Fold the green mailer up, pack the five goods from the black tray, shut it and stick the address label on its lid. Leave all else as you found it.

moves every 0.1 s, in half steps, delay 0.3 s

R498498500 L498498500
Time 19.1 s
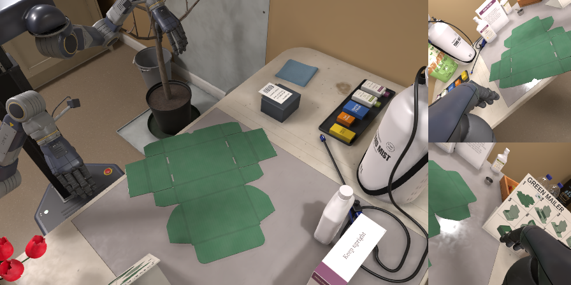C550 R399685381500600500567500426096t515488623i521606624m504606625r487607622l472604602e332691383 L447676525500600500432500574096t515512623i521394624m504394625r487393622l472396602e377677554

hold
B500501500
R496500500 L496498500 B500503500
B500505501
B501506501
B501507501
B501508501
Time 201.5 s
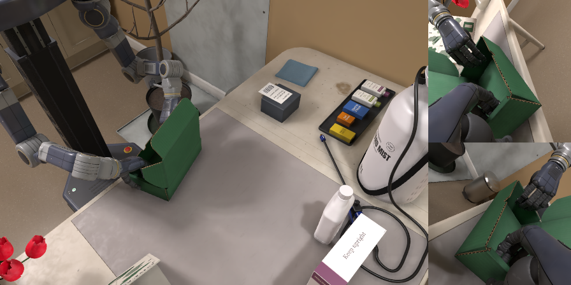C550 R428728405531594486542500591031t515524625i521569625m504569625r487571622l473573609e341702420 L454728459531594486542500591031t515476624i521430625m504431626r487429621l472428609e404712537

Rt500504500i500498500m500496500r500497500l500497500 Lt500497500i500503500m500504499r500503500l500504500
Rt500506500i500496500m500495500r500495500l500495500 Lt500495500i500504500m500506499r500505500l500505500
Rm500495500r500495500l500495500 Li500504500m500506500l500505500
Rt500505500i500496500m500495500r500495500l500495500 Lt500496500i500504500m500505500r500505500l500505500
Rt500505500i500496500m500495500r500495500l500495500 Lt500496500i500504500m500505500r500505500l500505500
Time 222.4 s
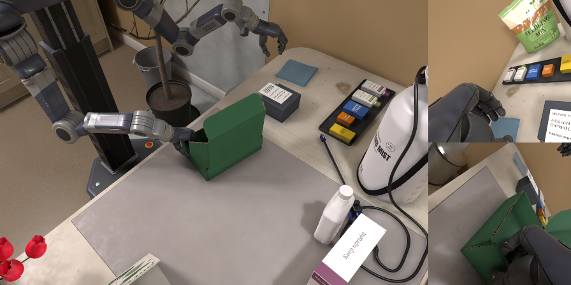C550 R468727433524594476572500570004t516536624i521556625m504555625r487553622l472551609e367698442 L548684520523597501403523497030t515476625i521431626m504430626r488430621l473428609e458689551

R448498454500498500500
R442498448500496500500
R438498446
R438498444500498500500
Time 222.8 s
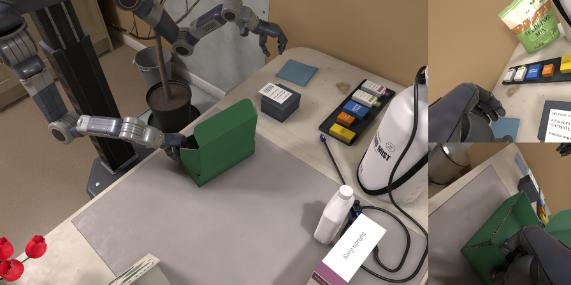C550 R460727426524594476571500570004t516536624i521556625m504555625r488553622l472551609e363699443 L548684520523597501403523497030t515476625i521431626m504430626r488430621l473428609e458689551

R438496442500498500500
R440498442
R446500444500498500500
R450500448500496500500
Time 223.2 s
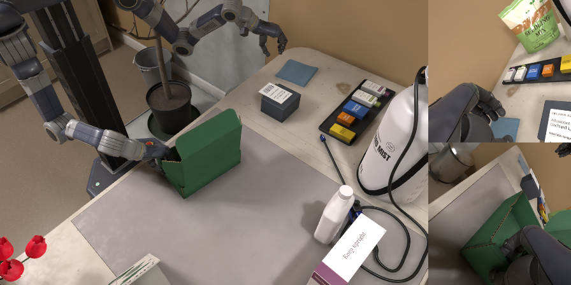C550 R446727413525594476570500572004t516536624i521556625m504555625r487553622l472551609e357700444 L548684520523597501403523497030t515476625i521431626m504430626r488430621l473428609e458689551

R456500456
R462500466t499520492m500495498r501496498
R472498478
R488498490
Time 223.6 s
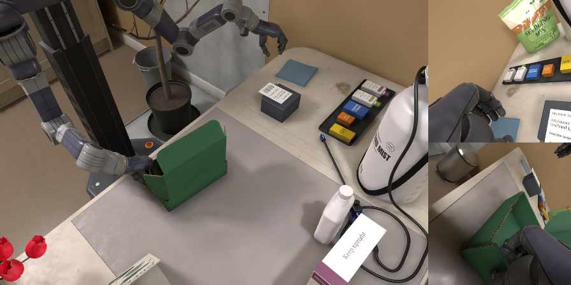C550 R435727402526594477568499573004t516536624i521556625m504555625r487553622l472551609e355701443 L548684520523597501403523497030t515476625i521431626m504430626r488430621l473428609e458689551

hold
hold
hold
hold
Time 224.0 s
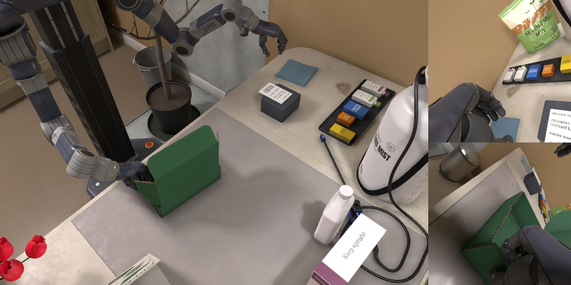C550 R431727398526594477568499573004t516536624i521556625m504554625r488552622l472551609e354700442 L548684520523597501403523497030t515476625i521431626m504430626r488430621l473428609e458689551

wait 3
R498500502t499511497i500494498m500498499r500498499
Rt499500500i500499500m500499500r500499500
Rt500498500i500502500m500502500r500502500l500502500
Rt500498500i500503500m500503500r500503500l500503500
Rt500497500i500504500m500504500r500504500l500505500
Rt500493500i500508500m500509500r501508499l499511500
Rt499489500i500511500m500512500r500512500l500516500
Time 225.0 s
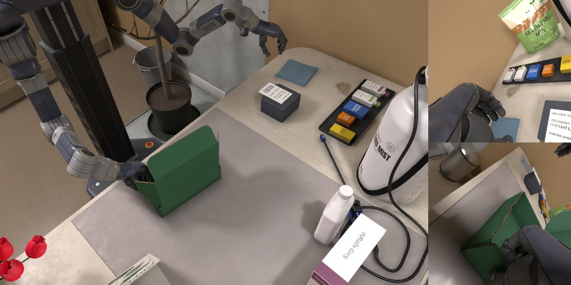C550 R431727398525594477568500573007t516534625i521557626m504555626r488553622l472552609e354700442 L548684520523597501403523497030t515476625i521431626m504430626r488430621l473428609e458689551

Rt499493500l500512500
Ri500505500r499509500l500509500
Rl500504500
hold
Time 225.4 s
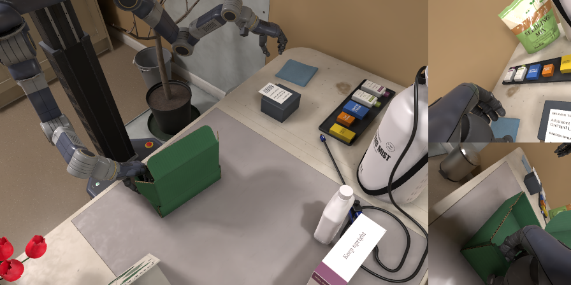C550 R431727398525594477568500573022t516528625i521565626m504564625r488561621l472563609e354700442 L548684520523597501403523497030t515476625i521431626m504430626r488430621l473428609e458689551

hold
hold
hold
R498478500
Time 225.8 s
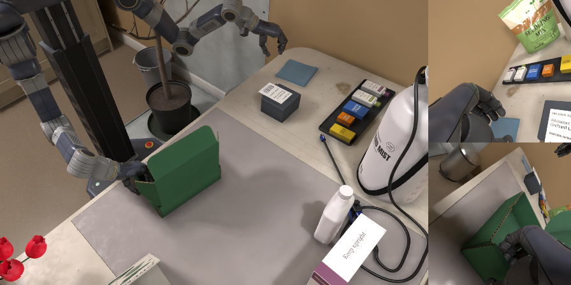C550 R431727398525594477568500573031t515524625i521570626m504569625r487570621l472571609e354700442 L548684520523597501403523497030t515476625i521431626m504430626r488430621l473428609e458689551

R496442498
R488420494502504498500
R472418490506510496500
R454432488512518494500
R440446486516524492500
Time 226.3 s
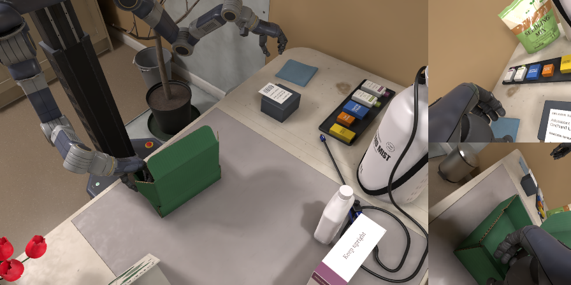C550 R430719397526594477568499573031t515524625i521570626m504569625r487570621l472571609e355700440 L548684520523597501403523497030t515476625i521431626m504430626r488430621l473428609e458689551

R432454484516528492500
R430454480516528492500
R428456480518528492500
R426456482518528492500
